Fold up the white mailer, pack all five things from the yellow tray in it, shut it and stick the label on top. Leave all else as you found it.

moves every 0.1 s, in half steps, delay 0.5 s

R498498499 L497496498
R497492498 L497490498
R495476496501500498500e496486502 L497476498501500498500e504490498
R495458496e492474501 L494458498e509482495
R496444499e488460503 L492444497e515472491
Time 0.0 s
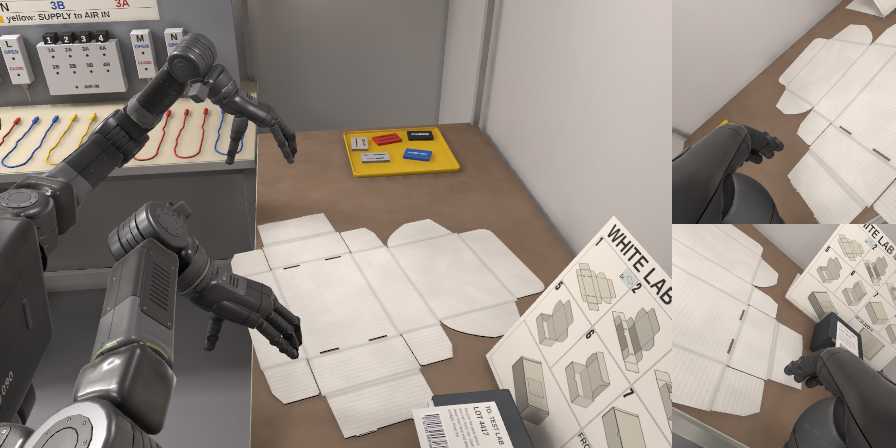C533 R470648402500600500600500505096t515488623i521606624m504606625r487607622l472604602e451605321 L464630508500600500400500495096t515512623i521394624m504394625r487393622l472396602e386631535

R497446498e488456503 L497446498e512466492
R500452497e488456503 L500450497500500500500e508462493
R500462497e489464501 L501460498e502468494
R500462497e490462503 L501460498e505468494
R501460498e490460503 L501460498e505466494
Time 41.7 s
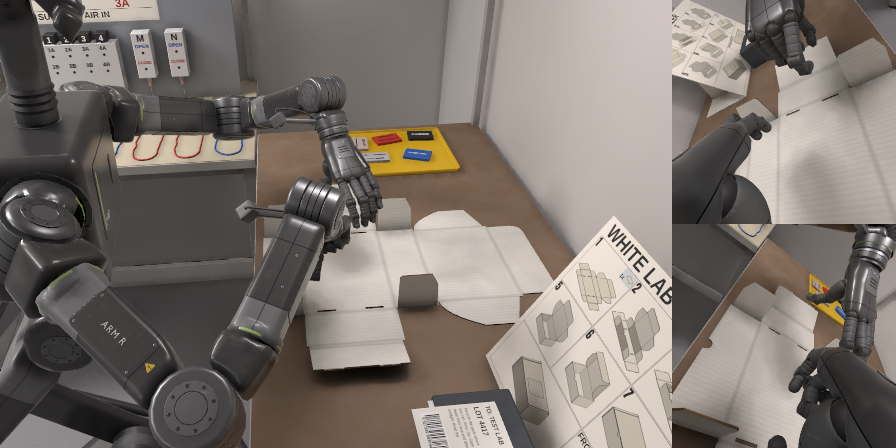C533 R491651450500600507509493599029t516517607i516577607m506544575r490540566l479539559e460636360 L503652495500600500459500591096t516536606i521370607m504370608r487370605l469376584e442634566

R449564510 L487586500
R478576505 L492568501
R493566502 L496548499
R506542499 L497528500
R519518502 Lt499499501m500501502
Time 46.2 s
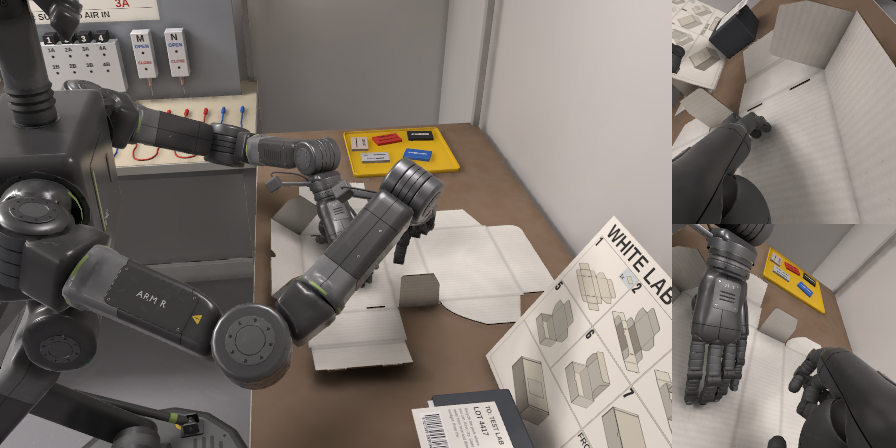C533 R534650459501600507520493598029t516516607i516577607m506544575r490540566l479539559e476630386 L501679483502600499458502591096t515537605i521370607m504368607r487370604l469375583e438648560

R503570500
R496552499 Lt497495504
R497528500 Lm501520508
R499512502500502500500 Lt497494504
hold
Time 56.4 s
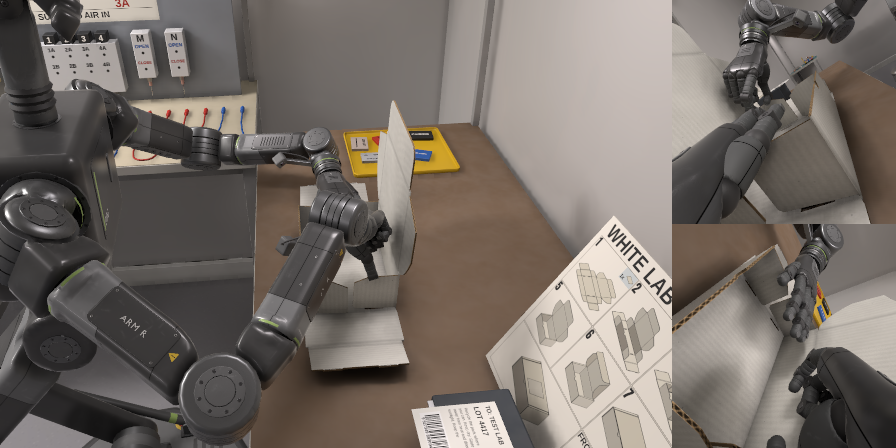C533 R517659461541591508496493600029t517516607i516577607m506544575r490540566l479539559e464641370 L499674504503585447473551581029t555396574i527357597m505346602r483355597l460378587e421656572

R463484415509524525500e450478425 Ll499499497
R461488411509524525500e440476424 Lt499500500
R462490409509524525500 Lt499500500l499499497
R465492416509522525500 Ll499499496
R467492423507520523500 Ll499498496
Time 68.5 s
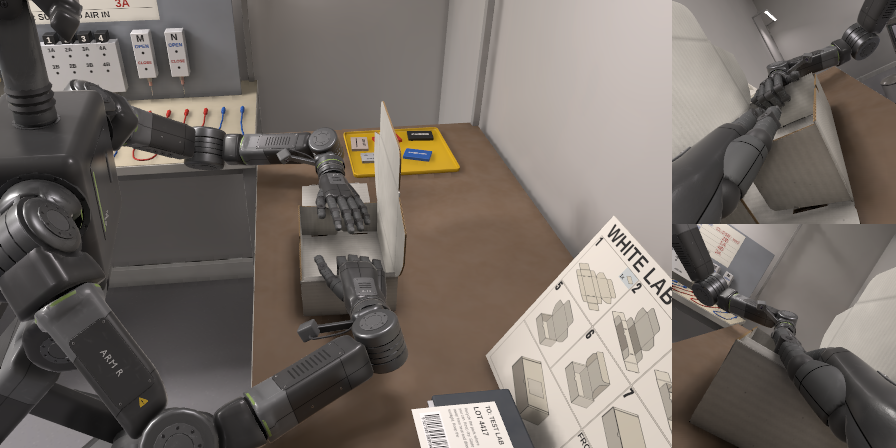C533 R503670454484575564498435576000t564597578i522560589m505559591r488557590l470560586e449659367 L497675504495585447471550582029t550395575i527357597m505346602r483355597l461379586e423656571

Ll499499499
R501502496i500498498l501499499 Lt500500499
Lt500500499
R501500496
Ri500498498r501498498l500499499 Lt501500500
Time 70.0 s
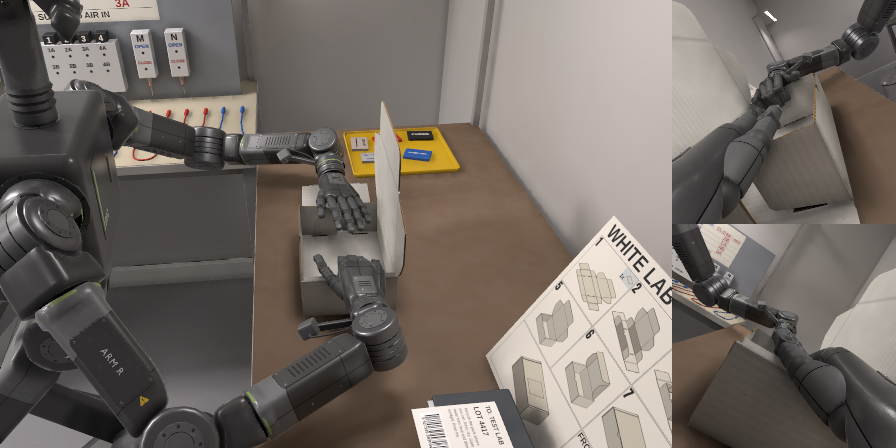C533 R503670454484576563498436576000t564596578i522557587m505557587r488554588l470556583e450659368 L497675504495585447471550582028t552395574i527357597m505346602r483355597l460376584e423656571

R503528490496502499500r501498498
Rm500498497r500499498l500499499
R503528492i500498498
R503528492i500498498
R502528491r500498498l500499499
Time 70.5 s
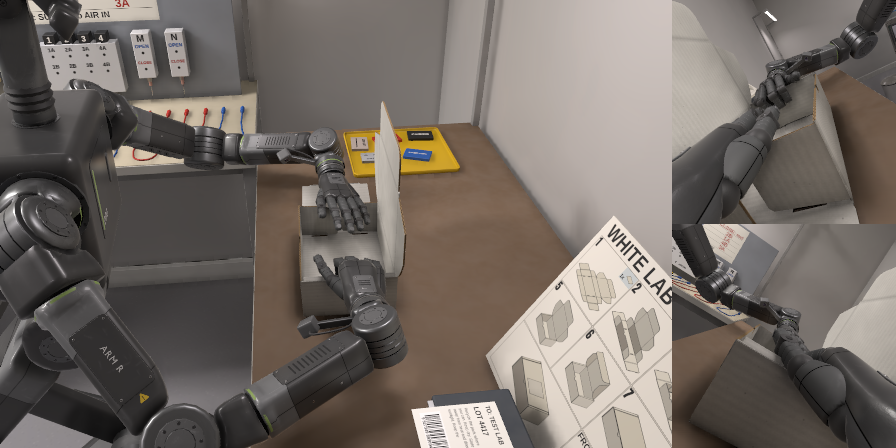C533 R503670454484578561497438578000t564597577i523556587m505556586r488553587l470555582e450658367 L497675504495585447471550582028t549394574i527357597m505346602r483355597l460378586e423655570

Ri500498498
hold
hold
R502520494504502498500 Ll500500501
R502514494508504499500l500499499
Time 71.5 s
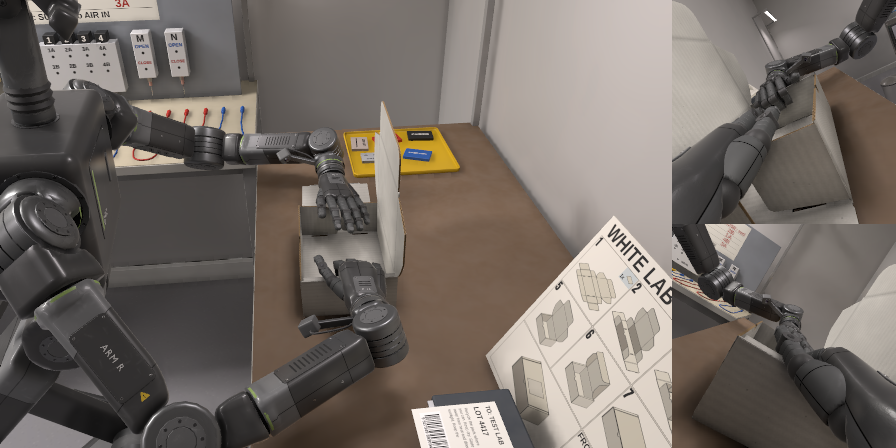C533 R503671454483578561497438579000t564598575i522555586m505556584r488552585l470553580e450658367 L497675504495585447471550582028t549394574i527357597m505346602r483355597l460377585e423655570

R503500492 Ll500500499
hold
R502500494r500499498 Lt500501500
Lt499500500
Lt501501500l500498497
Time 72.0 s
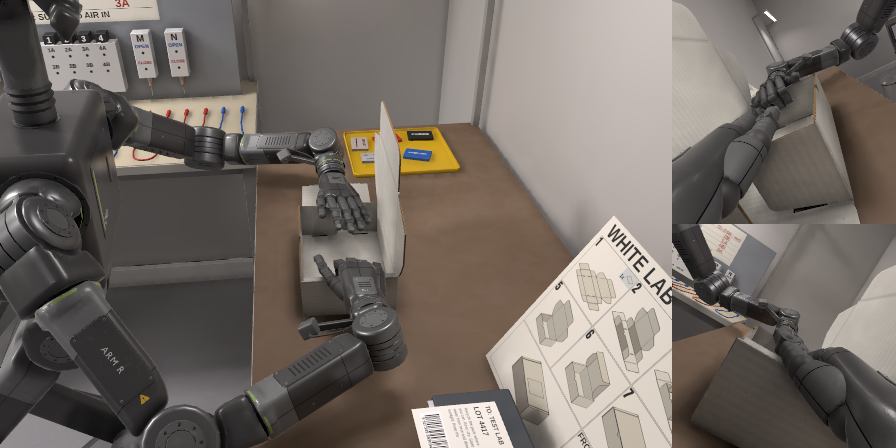C533 R503671454483576563498436577000t564597577i522554585m505555584r488551585l470553580e450659367 L498674504495585447472550582028t549394574i527357597m505346602r483355597l460377586e423655571

Lt504502500
R503498492 Ll500498496
Lt502501501l499498496
Lt502501501l499498495
Ll499497495
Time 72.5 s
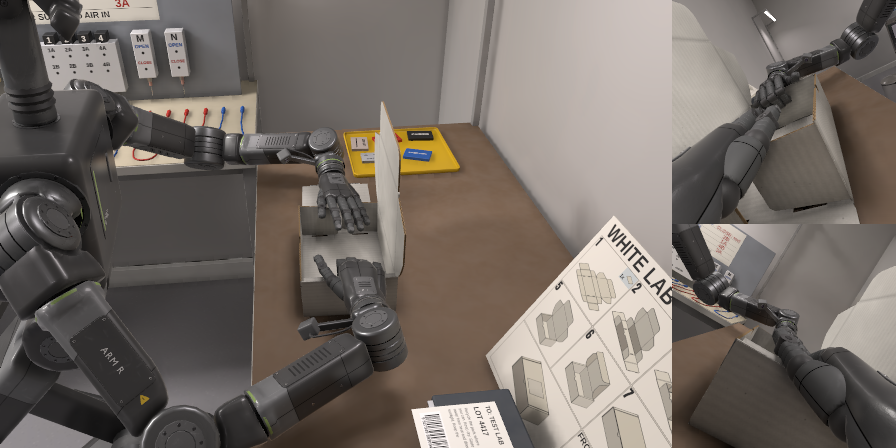C533 R503671454483576563498436577000t564597578i522554585m505555583r488551584l470553580e450659367 L498674504495585447472550582028t550394574i527357597m505346602r483355597l460379588e423655571

R502498494 Lt499500500l499497494
Ll499498495
Ll499499496
R502498494 Ll499500499
R502496494
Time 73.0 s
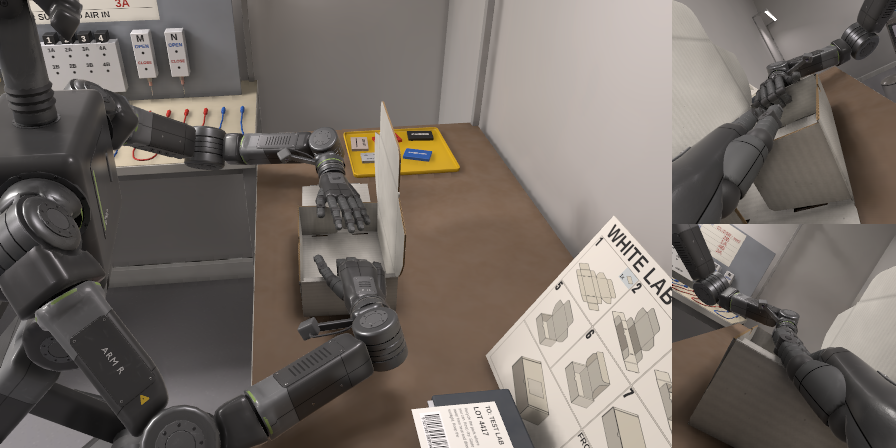C533 R503670454483576563498436577000t564597578i522554585m505555583r488551584l470553580e450659367 L498674504495585447471550582029t553396574i527357597m505346602r483355597l460377586e423655571

Ll500501502
Ll500501503
R503502492 Ll500501503
R503508492497502498500i500499498 Ll500501503
R503512492494502498500
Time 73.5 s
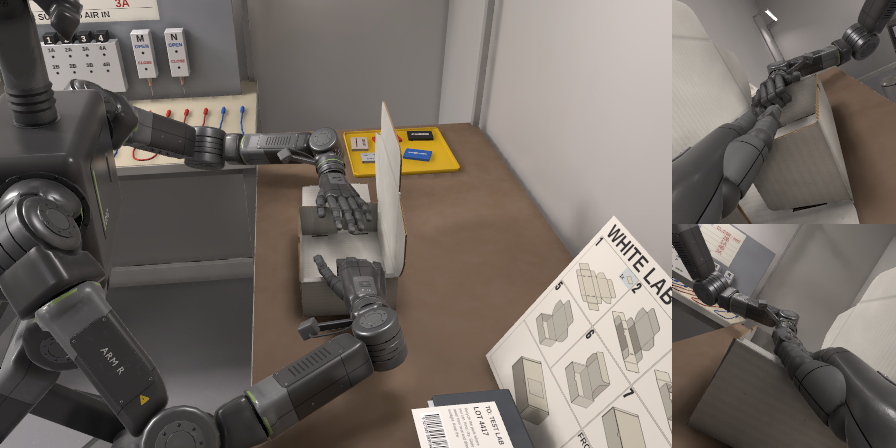C533 R503670454483576563498436577000t565596578i522554584m505555583r488551584l470553580e450659367 L498675504494584447471550582029t551395574i527357597m505346602r483355597l459375579e423655570

R503516490494500498500m500499498 Lt501500501
R503520490494500498500r500499498 Ll500501502
R503526490494502498500 Lt499500501
R505528491i500498498m500499498 Lt499501501l501502502
R505530491l500499499 Ll501503503
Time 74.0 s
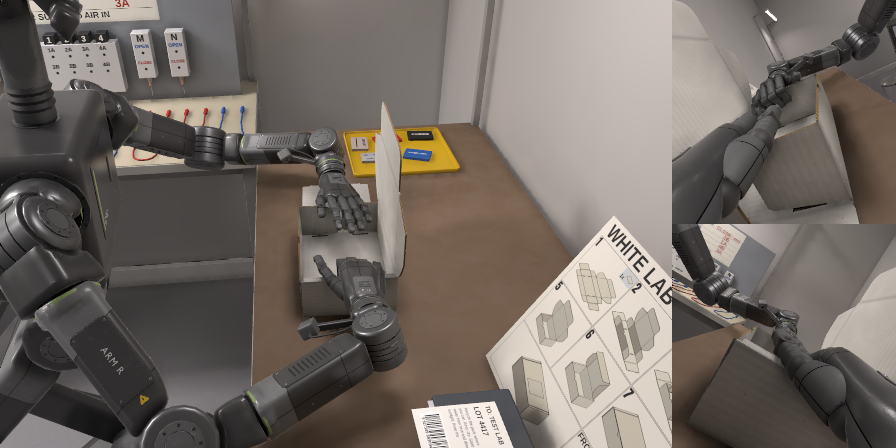C533 R503670454484576563498436577000t565596578i522555584m505555583r488551584l470553580e450659367 L497675504494584447471550582029t551395574i527357597m505346602r483355597l459375582e423655570

R505532491i500498498m500499498 Lt499500500l501503503
R503536490 Lt499499500l500502503
Ri500498498 Lt499499500l500502503
Rm500499498
Rr500498498 Lt501501500l500500501
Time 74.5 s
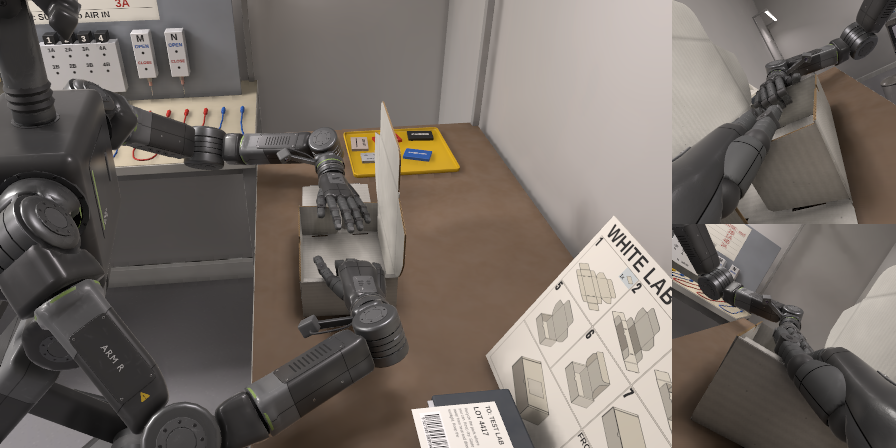C533 R503671454484579560497439579000t564597577i522555584m505556582r488552583l470553579e451658367 L497675504495585447471550582028t551395574i527357597m505346602r483355597l460376584e423655570

Lt502502500l500499499
Rt500498503i500498498 Ll499500500
R500532487500506497500i500502504m500502504r500502505l500502502 L500514490t501500501l500500499
R498532483500508497500i500510515m500513521r500514517l499509509 L499514482t501500501
R497530485t501498503i501522520m500521526r499520519l498514511 L499512479
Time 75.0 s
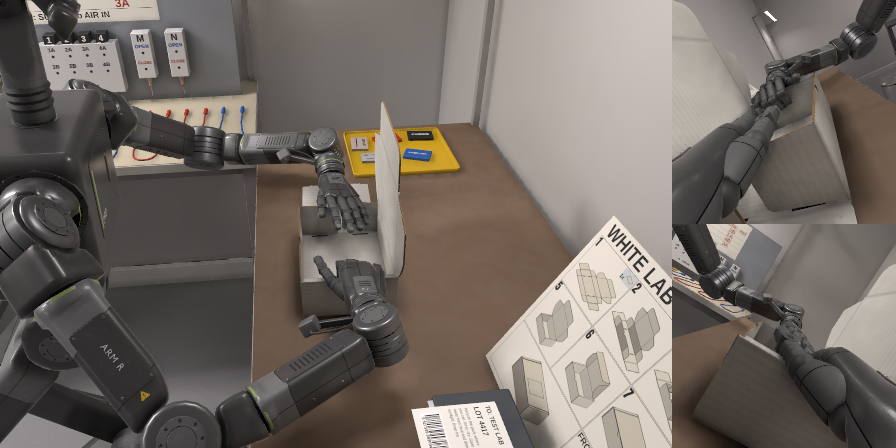C533 R503672454483579559497440580000t564598576i522556583m505557582r488552583l470552579e451658368 L497674504495585447471550582028t549394574i527357597m505346602r483355597l461379588e424655570

R497526490m500520521l499509507 L501510480t500501500
R499524494504504498500t505495505i501514507m500513508r499511506l500506503 L502510478l499499500
R500520497506502499500t504495506i500507502m500509504r499509504l500507503 L501510480
R500518497507500498500t503494506i500503501m500506503r500506503l500508503 L500510487
R500516500507500498500t501495506 L499508494t502501500l500500499
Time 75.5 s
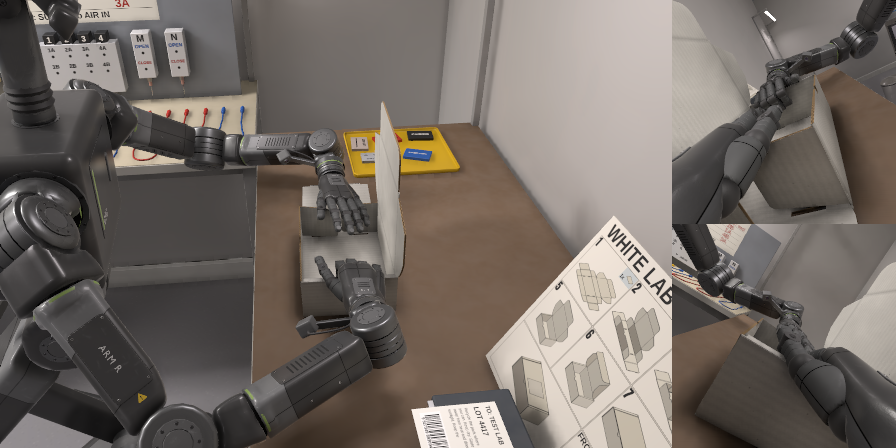C533 R503672453485580558499441581000t561601574i522565597m505566600r488563598l469560587e450658366 L497675502495585447471550582028t551395575i527357597m505346602r483355597l460378586e424656570

R500514500t499495507l499502501 L500500503t502500500l501500500e501494506
R500514500506500499500t503493507l500497499 L498488509500500503500t503501500l500501500
R499512502507500498500t504492508l500496499 L497474510504496501500t500499500
R499512502t504491508 L494460513510494497500t500499500l500499498
R497512500t504492508 L489456537518490494500t501499500
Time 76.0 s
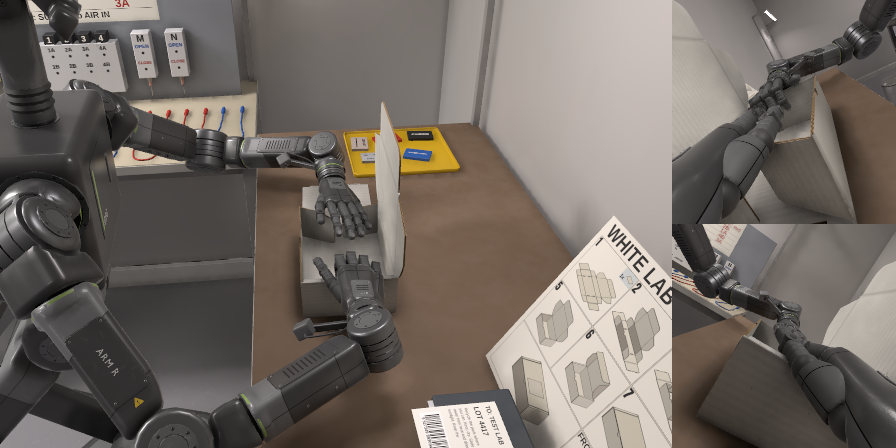C533 R503672452486578560500439579000t563600575i523580604m505583611r487578606l469572592e449658365 L497674498494585447471550582029t552396575i527357597m505346602r483355597l460377585e425656568

L477460561523486493500
Rt504494505 L472466580525482491500t501500500
L470474586526482490500
L469480588529482490500e437452557
Rt503496503 L469482588527482491500t501500500e435448553
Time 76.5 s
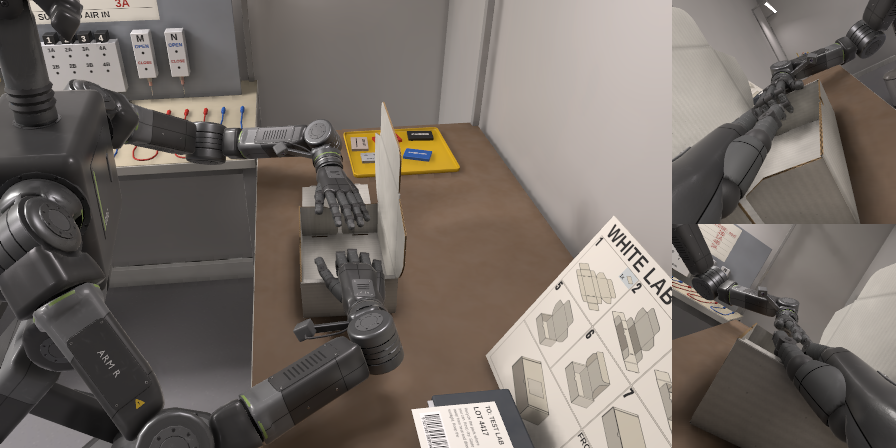C533 R503671453485576563501436577000t563595581i523580605m505584611r487578606l468569591e448659366 L496667503498588453468544584029t555396575i527357597m505346602r483355597l461379588e423651575

L466488591523482493500
L466498591519482495500
Rt503496502 L464510591515482497500
L462518590512482501500t498499500
Rt504496502 L461522591510480503500
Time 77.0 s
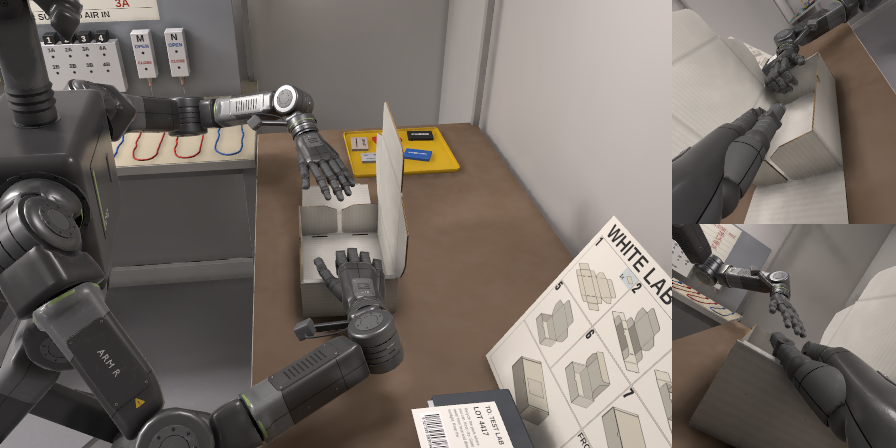C533 R503670453485576563501436577000t564594582i523580605m505584611r487578606l468569591e448659366 L490661525512596475458528587030t556396574i527357597m505346602r483355597l461379588e410642587

Rt504496503 L460524589509480502500
Rt504496503 L460528589510480500500t501500500
Rt504496503 L464536581510482500500
L473554560506488499500
L481570536500494497500t499500500
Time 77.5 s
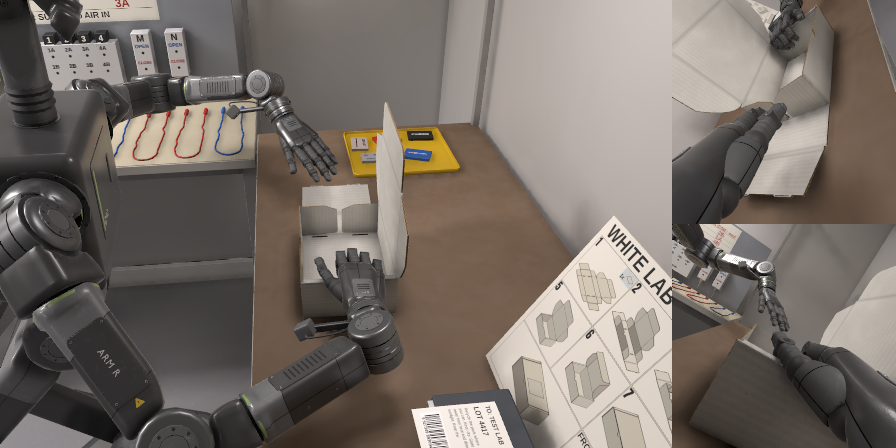C533 R503671453485576563501436577000t563595580i523580605m505584611r487578606l468569591e448659366 L480663550517598492444516581030t557396574i527357597m505346602r483355597l461379588e390631597

L492566514
Rt503497502 L497550500498498499500
L501528488
Rt502497503 L503514480500500500500
L509504469500504500500
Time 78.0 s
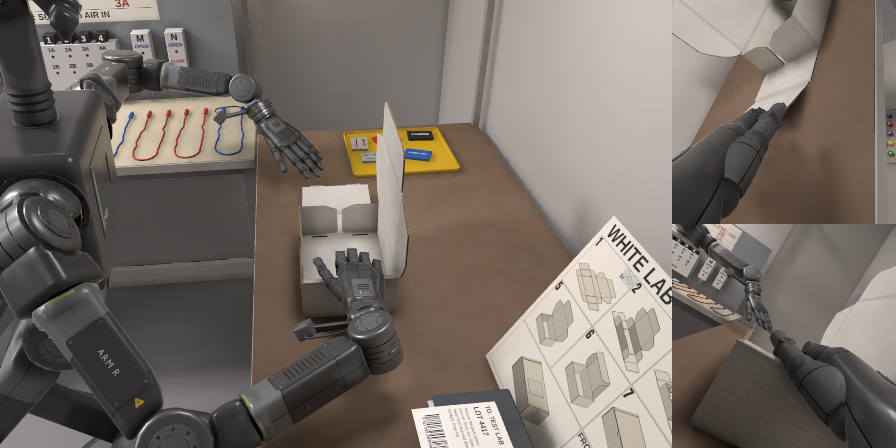C533 R503671453485576563501436577000t565595580i523580605m505584611r487578606l468569591e448659366 L471676571519598500433513573030t558397574i527357597m505346602r483355597l461379588e373618600

Rt502496503 L514500466500508500500t501500500
Rt500497503 L511498476t500500501
L506498489t499500500
Rt502496503 L502498497t499500500
hold
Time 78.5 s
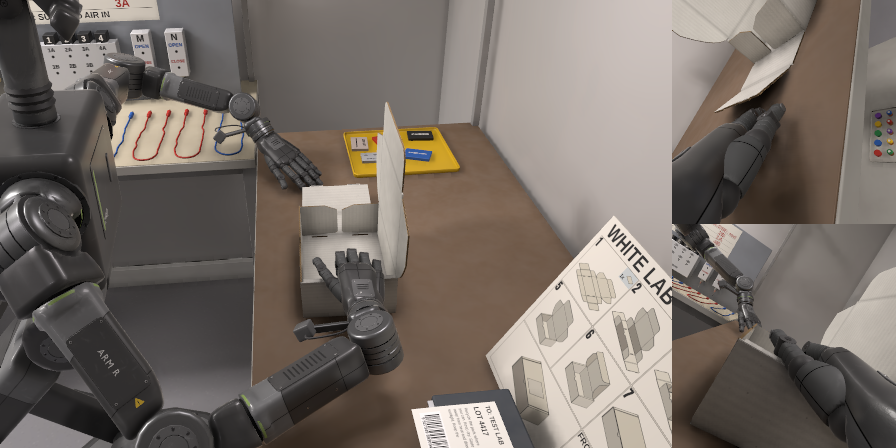C533 R503671453485576563501436577000t566595580i523580605m505584611r487578606l468569591e448659366 L471684569519598499432514572030t556396574i527357597m505346602r483355597l461379588e373620600

hold
hold
Rt504495504
L502500497
Rt504495504
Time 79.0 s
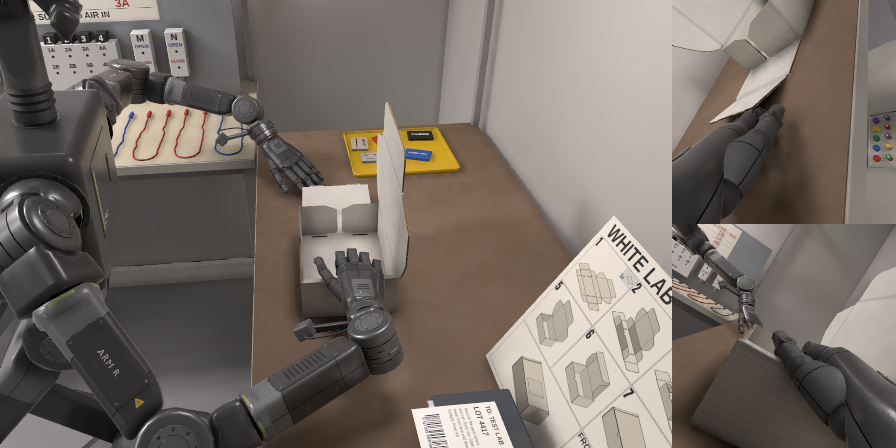C533 R503671453485576563501436577000t563596579i523580605m505584611r487578606l468569591e448659366 L472684565519598499435514574030t555396574i527357597m505346602r483355597l461379588e375624600

hold
L501498498
Ll499498497
L505486497502502501500
L513464490503504505500
L521442483504508508500
L522428482505514509500i499500501e542510498
L523426480505518509500e552512495
L525426471503520510500i499500500e559514493
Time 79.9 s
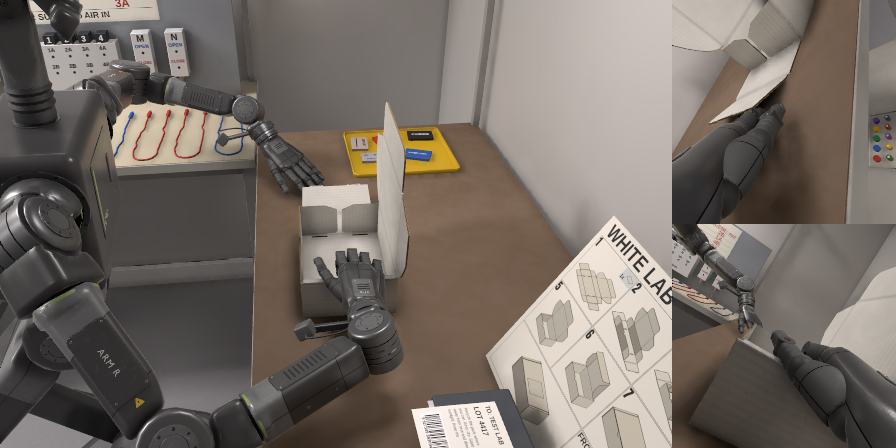C533 R503671453485576563501436577000t564595580i523580605m505584611r487578606l468569591e448659366 L472684565519598499435514574030t556396574i527357597m505346602r483355597l461379587e376624600

L527432463499520507500i500499499e566518488
L528438455499520504500i500499499
L527444450498520503500i501498498
L527450443496518505500
L527460437496518505500i500498498
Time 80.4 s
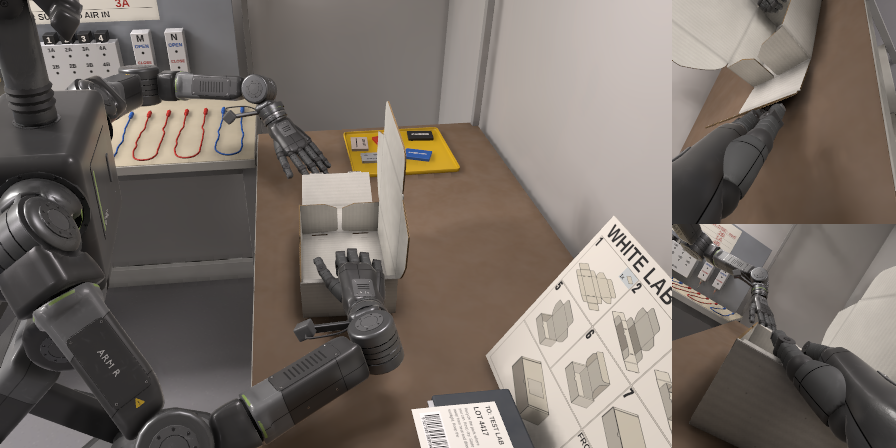C533 R503671453485576563501436577000t565595580i523580605m505584611r487578606l468569591e448659366 L477670562513599501442507581030t556396574i527357598m505346602r483355597l460379588e384626599

L528468433496520505500
L528480433495520503500
Rt502497504 L528488433493520505500i500499499
L527500437492520507500m499499498
L526510441488518508500
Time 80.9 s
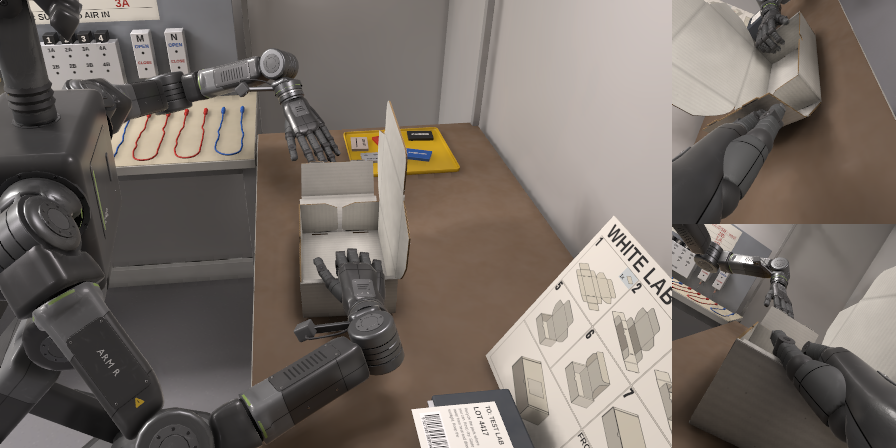C533 R503671453485576563501436577000t565595580i523580605m505584611r487578606l468569591e448659366 L483654550508600498457506590029t556396574i527357598m505347603r483355597l460379588e402630595

L526522444482518506500m499499498
Rt499498503 L527532450479518504500m500499499
Rt501496503 L524542453476518501500m500500501
Rt499498503 L524550453473516502500m500500501
R500514497501500498500t502496504 L522556456472514503500e520538462
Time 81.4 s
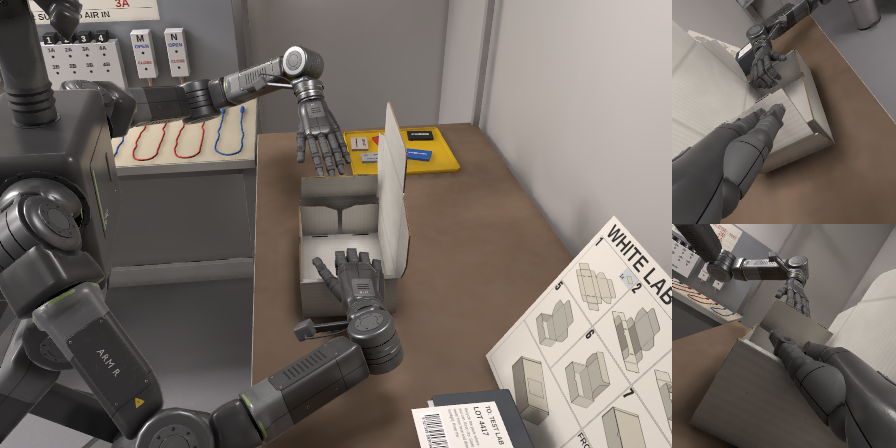C533 R503671453485576563500436577000t567595580i523580605m505584611r487578606l468569591e448659366 L491650531501600490476510596031t556396574i527355595m504347602r483355597l460379587e423634584

R498514499t502496504 L517558460472510503500e514538466
L510558465470506502500m499500500
Rt502496504 L502554471470500502500m499500500
Rt501496503 L500540477473498502500m500501501l500499498
L501522480479498501500
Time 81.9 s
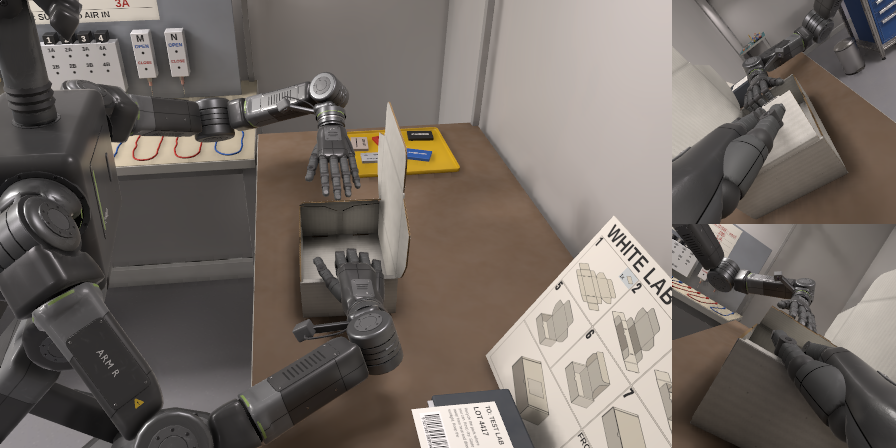C533 R503671453486576563501436577000t564596579i523580605m505584611r487578606l468569591e448659366 L496658519495596471489528595031t556396574i527355595m504346601r483355597l460379587e429641575

Rt501496503 L503510480482498501500l500500499
L505508478483498502500t501500500l499500499
Rt503496504 L505506481490498503500
L501506488498500503500t499500500l498500498
Lt498499501l498500498
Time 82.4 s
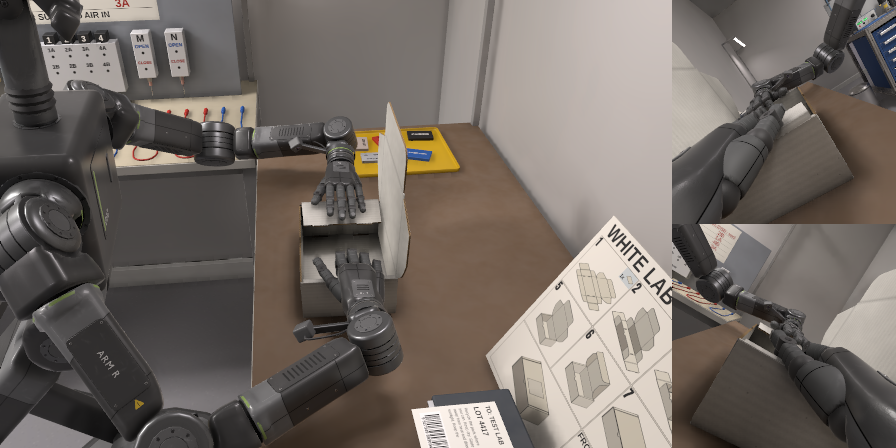C533 R503671453486576564501436577000t565596580i523580605m505584611r487578606l468569591e448659366 L499671509493584446493554584031t556396574i527355595m504346601r483355597l460377585e429652568

Rt503495504 Ll498500497
Lt498500501
Lt499500501i500501501m500501501l500501501
Rt504495504 Lt501502502i499518514m500510509r500504504l500501502
Rt504496503 Lt504503502i497543518m500534517r501522514l501507507
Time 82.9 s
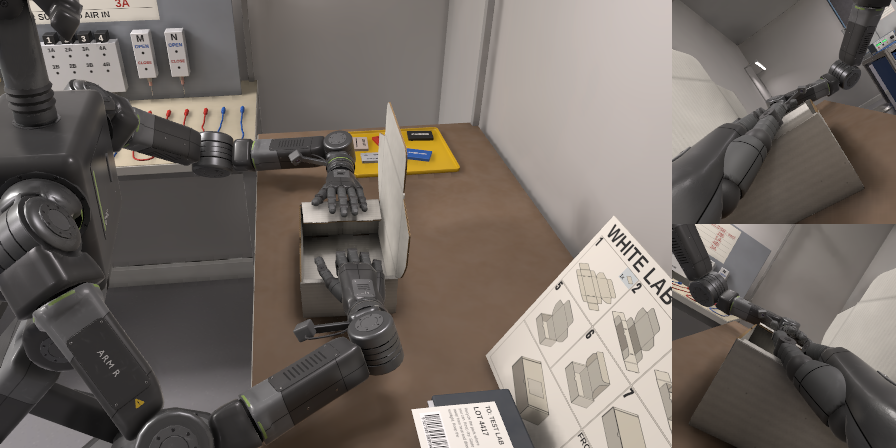C533 R503671453485576564501436577000t563596580i523580605m505584611r487578606l468569591e448659366 L500671506495575434492565575031t557396574i527355595m504347602r483355597l461377586e429657564

Lt507506505i497554509m500556512r503546516l504526514
Rt503496503 Lt506507505i498544499m500552501r503554506l507546509
Lt505506505i499525493m500533495r503543495l507545500
Li500513495r501522494l504526496
Lt503504504i500507497m500507497r501508497l502512496
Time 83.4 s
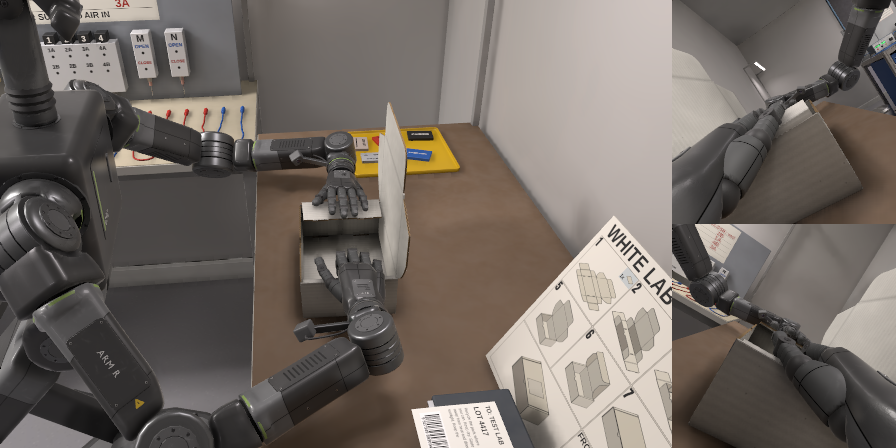C533 R503671453485576564501436577000t564595580i523580605m505584611r487578606l468569591e448659366 L499671505494575434492565575023t557396574i526364604m504352607r483357600l460377584e429657564

Lt503504504r500503498l501507497
Li500501500r500502498l502508497
L498512499t502503503i500502500m500503498r500504498l501508496
L498516496t503504504r500503499l501508496
L498520493t503505505l501508496
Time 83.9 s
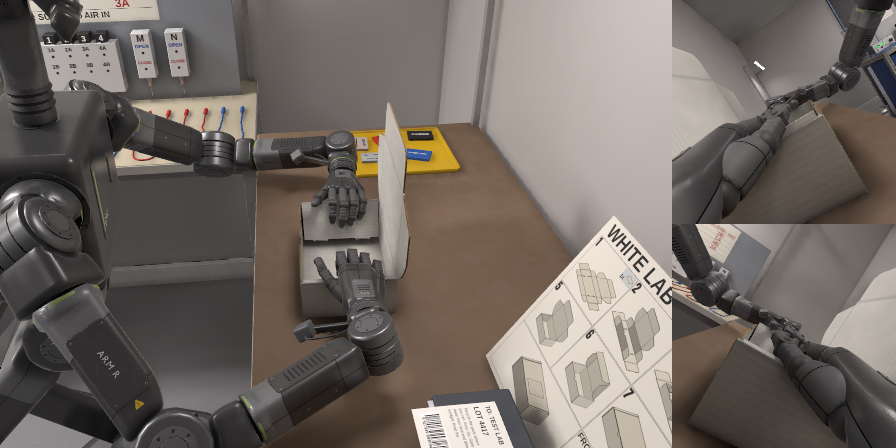C533 R503671453485576564501436577000t564596580i523580605m505584611r487578606l468569591e448659366 L500671505493575435492565576000t561400576i523417605m504412614r487419607l467426594e430656564

L498524493t503506505l501508496
L498528496t503506506l501508496
L498530496t504507507
L497532498
L496534499t505508508
